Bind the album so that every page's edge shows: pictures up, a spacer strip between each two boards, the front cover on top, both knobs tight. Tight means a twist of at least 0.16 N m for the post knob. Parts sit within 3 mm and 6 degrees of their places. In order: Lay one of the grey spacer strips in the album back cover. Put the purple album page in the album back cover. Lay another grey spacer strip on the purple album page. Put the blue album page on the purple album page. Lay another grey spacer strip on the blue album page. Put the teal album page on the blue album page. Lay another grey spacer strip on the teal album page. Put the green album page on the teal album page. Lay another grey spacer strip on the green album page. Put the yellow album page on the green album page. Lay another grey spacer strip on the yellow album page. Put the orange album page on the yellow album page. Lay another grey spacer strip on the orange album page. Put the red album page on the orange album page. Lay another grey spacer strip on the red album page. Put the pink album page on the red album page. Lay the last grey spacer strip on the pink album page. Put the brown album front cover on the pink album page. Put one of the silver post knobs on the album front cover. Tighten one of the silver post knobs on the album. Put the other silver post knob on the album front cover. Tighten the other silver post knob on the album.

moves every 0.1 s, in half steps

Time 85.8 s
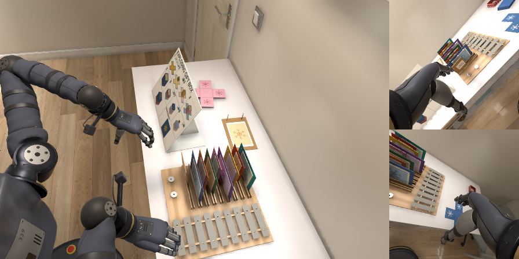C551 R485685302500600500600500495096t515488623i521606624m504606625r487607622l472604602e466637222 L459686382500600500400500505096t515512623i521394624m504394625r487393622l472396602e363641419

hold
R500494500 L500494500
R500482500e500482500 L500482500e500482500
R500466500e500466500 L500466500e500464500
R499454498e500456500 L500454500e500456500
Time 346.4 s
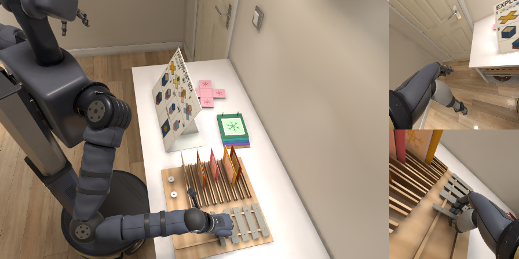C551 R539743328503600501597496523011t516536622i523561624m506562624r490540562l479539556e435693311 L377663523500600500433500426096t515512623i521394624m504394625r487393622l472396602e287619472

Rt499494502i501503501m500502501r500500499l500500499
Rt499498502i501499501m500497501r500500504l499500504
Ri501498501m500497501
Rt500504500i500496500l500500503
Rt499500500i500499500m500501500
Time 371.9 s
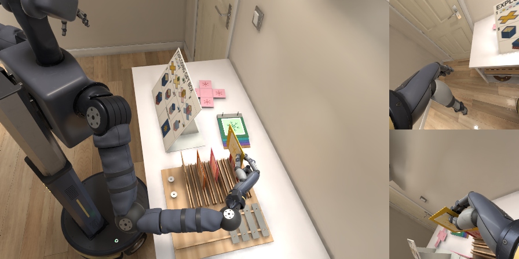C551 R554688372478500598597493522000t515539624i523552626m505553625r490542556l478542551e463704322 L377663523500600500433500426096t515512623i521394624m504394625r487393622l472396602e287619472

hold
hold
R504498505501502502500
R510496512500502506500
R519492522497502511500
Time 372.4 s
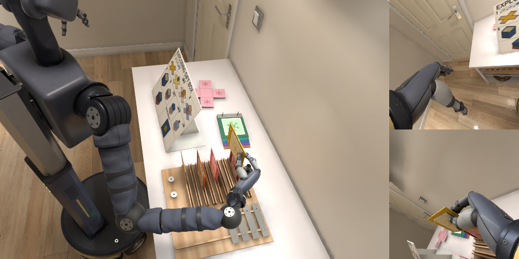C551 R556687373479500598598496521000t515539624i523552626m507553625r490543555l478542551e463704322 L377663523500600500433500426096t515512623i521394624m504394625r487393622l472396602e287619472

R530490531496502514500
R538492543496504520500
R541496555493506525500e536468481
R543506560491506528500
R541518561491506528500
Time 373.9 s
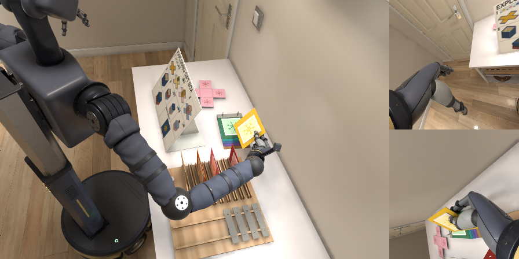C551 R582710415488509599576565504000t515539624i523552625m507553625r490543555l478542551e499682325 L377663523500600500433500426096t515512623i521394624m504394625r487393622l472396602e287619472

R499520532492504523500
R496514528492506523500t503523490i497488495m498490494
R495510525492504521500
R492510523494504521500
R492510523494504523500
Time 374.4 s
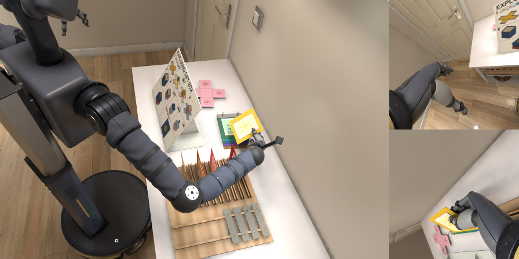C551 R580714423490512599561579497000t515539624i523552626m506553625r490543555l478542551e506675328 L377663523500600500433500426096t515512623i521394624m504394625r487393622l472396602e287619472

R492508523492504523500
R490508524492504523500
R490510524494504523500
R490510524494504523500
R492510523492502523500
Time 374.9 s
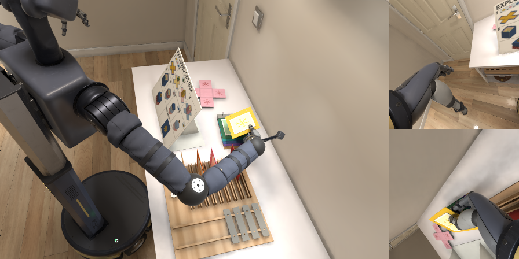C551 R578717429490516598542590489000t515539624i523552626m506553625r490543555l478542551e510674333 L377663523500600500433500426096t515512623i521394624m504394625r487393622l472396602e287619472

R490510524492502521500
R489510526494504523500
R491508526494504523500
R491508528492504523500
R491510528492504521500
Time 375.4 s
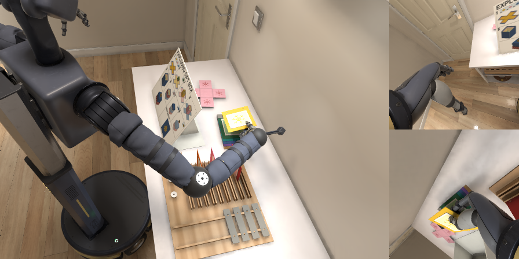C551 R576719436490520597522596482000t515539624i523552626m506553625r490543555l478542551e513676340 L377663523500600500433500426096t515512623i521394624m504394625r487393622l472396602e287619472

R493510525494504521500
R490510524494502523500
R490510524494502523500
R492510523494504521500
R494508521494504516500
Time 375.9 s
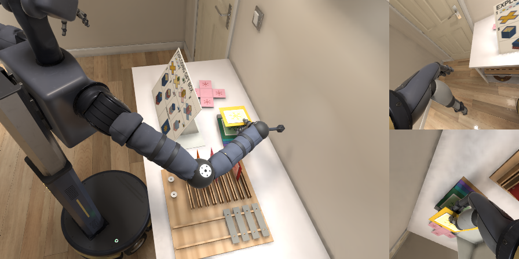C551 R573723442488524596502597476000t515539624i523552626m506553625r490543555l478542551e516679349 L377663523500600500433500426096t515512623i521394624m504394625r487393622l472396602e287619472

R498506513497502511500
R498504509498500507500
R499502502499500504500
hold
hold
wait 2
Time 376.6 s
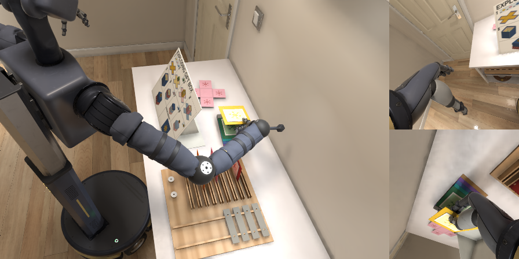C551 R573723444488524596498597475000t515539624i523552626m506553625r490543555l478542551e517680352 L377663523500600500433500426096t515512623i521394624m504394625r487393622l472396602e287619472

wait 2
R500504500499500498500
R500510500497502497500
R498518501494502495500
R498524501494502493500
R498522501494502495500
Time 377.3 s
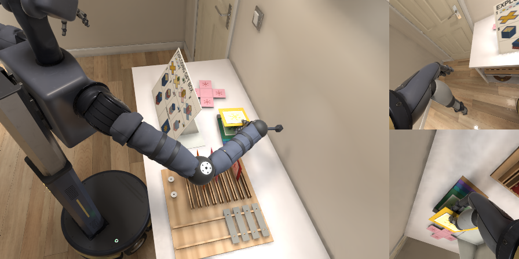C551 R573727444490528596501596472000t515539624i523552626m506553625r490543555l478542551e517681352 L377663523500600500433500426096t515512623i521394624m504394625r487393622l472396602e287619472

R498516501495502497500
hold
hold
R500500500
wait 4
R500500500
hold
hold
hold
R500502500
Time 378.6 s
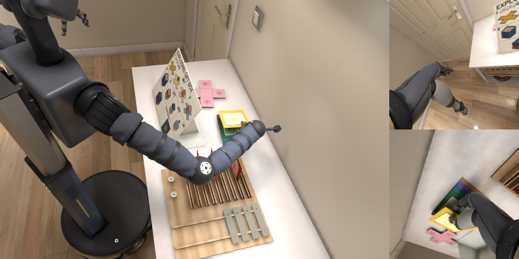C551 R573729444491530595501595470000t515539624i523552626m506553625r490543555l478542551e516681353 L377663523500600500433500426096t515512623i521394624m504394625r487393622l472396602e287619472

hold
R499504498
R499504498
R500504500
R500504500
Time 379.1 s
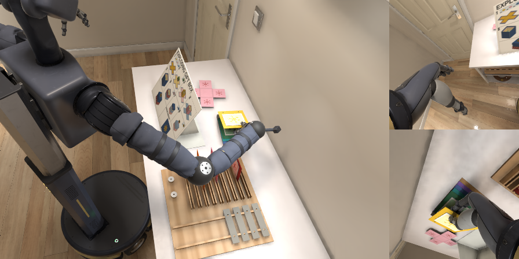C551 R573730444491530595501595470000t515539624i523552626m506553625r490543555l478542551e516681353 L377663523500600500433500426096t515512623i521394624m504394625r487393622l472396602e287619472

R500506500
R500506500
R500506500
R500506500
hold
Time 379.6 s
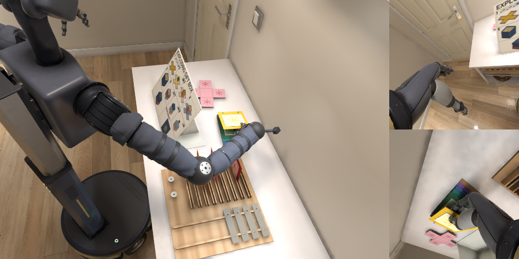C551 R573732444491530595502595470000t515539624i523552626m506553625r490543555l478542551e516682353 L377663523500600500433500426096t515512623i521394624m504394625r487393622l472396602e287619472

R500502500
R500502500
hold
hold
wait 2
R498502501
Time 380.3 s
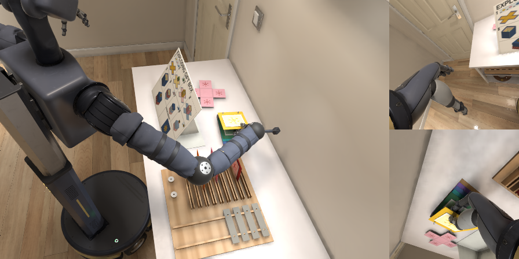C551 R573732444491530595501595470000t515539624i523552626m506553625r490543555l478542551e516682353 L377663523500600500433500426096t515512623i521394624m504394625r487393622l472396602e287619472

R498504501498500499500
R498506501
R501504502
R501504502498500501500
hold
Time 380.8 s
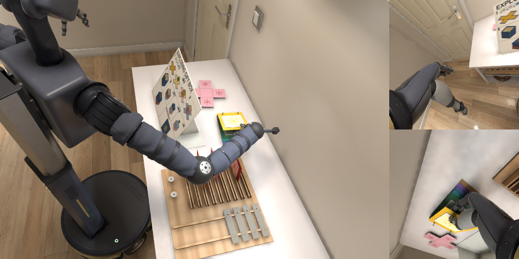C551 R573734444491532594502595468000t515539624i523552626m506553625r490543555l478542551e516683354 L377663523500600500433500426096t515512623i521394624m504394625r487393622l472396602e287619472

hold
hold
hold
hold
R498502501
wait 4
Rt502512496i499494498m500495498
Rt499500500i500499500m500499500
Rt500498500i500501500m500501500
Rt500497500i500503500m500503500
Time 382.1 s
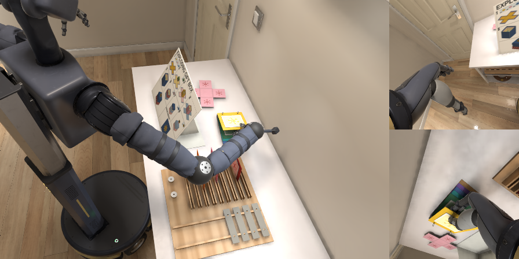C551 R573734444491532594502595468002t515537624i523554626m506554626r490543555l478542551e516683354 L377663523500600500433500426096t515512623i521394624m504394625r487393622l472396602e287619472

Rt500497499i500504499m500504499
Rt500494500i500508500m500507500r500499502l500499501
Rt500496500i500507500r500498506l501497503
Ri500504500r500499504l500499504
Rr500497504l500499503
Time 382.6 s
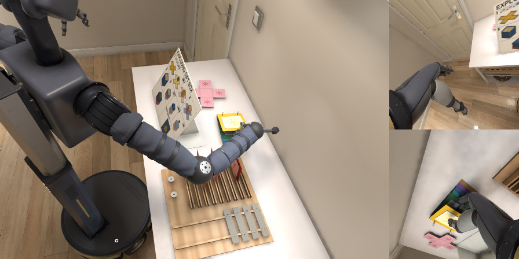C551 R573734444491532594502595468015t515532624i523562626m506562626r490541560l478540554e516683354 L377663523500600500433500426096t515512623i521394624m504394625r487393622l472396602e287619472

Rr500499505l500501504
Rl501499504
Rr500501503l501499504
Rr500500502
R499500498498500499500r500500501
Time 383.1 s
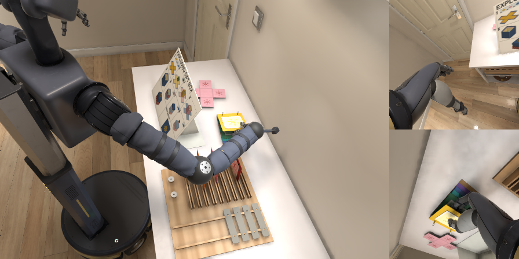C551 R573734444491532594502595468015t515532624i523562625m506562626r490540566l479539559e516683354 L377663523500600500433500426096t515512623i521394624m504394625r487393622l472396602e287619472

R501500498491500498500
R501500496487500498500
R500500494483500499500
R502500491480500497500
R502502491479500498500
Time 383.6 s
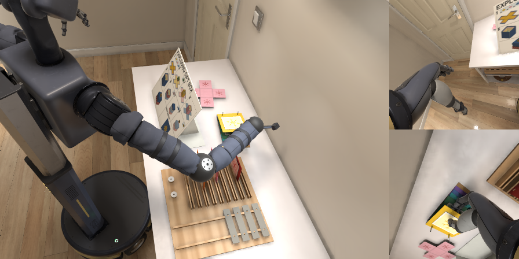C551 R573735442492545589504589455015t515532624i523562625m506562626r490540566l479539559e518681355 L377663523500600500433500426096t515512623i521394624m504394625r487393622l472396602e287619472

R501502489479500498500
R500504487479500498500
R502506485479500498500
R501494483479500498500
R502472479479500498500
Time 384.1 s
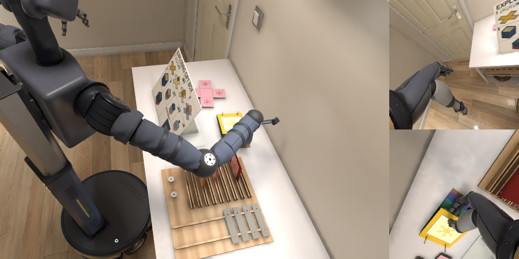C551 R573735438493562578505578438015t515532624i523562625m506562626r490540566l479539559e520678358 L377663523500600500433500426096t515512623i521394624m504394625r487393622l472396602e287619472

R504452480480500497500e515468500
R502448487482500497500
R501456496485500498500
R499470498
R499484498496500501500
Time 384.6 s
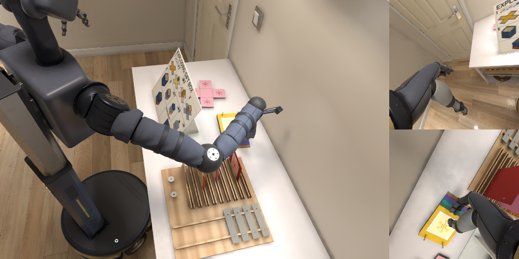C551 R574724435494571570506570429015t515532624i523562625m506562626r490540566l479539559e522672359 L377663523500600500433500426096t515512623i521394624m504394625r487393622l472396602e287619472

R499494498498500501500
R500500500
hold
hold
Re499508502
Re492524509
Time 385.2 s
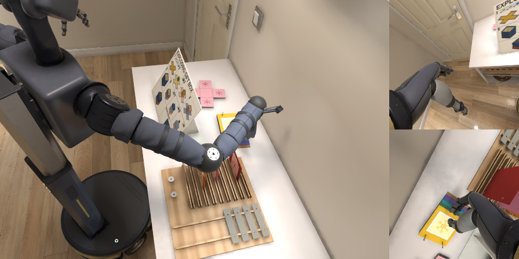C551 R574724435494572569506570428015t515532624i523562625m506562626r490540566l479539559e522672359 L377663523500600500433500426096t515512623i521394624m504394625r487393622l472396602e287619472

Re488538514
Re486542517
Re485544521
Re482542524
Re481542528
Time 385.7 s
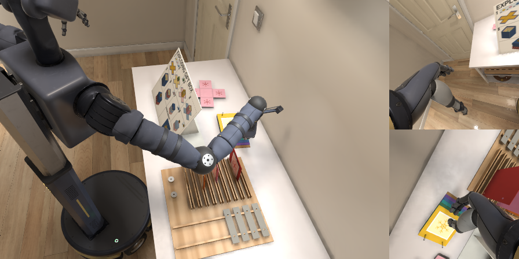C551 R574724435493572569506570429015t515532624i523562625m506562626r490540566l479539559e518683364 L377663523500600500433500426096t515512623i521394624m504394625r487393622l472396602e287619472

Re482540530
Re481540535
Re480536537
Re481530535
hold
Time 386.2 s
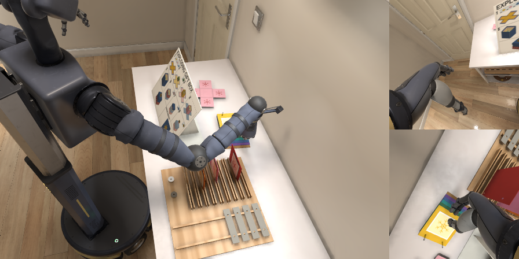C551 R574724435493572570506570429015t515532624i523562625m506562625r490540566l479539559e513693372 L377663523500600500433500426096t515512623i521394624m504394625r487393622l472396602e287619472

hold
hold
R502498493499498498500t500492501i500508500m500508500
R506498484498496499500
R509498468497492497500t500493500
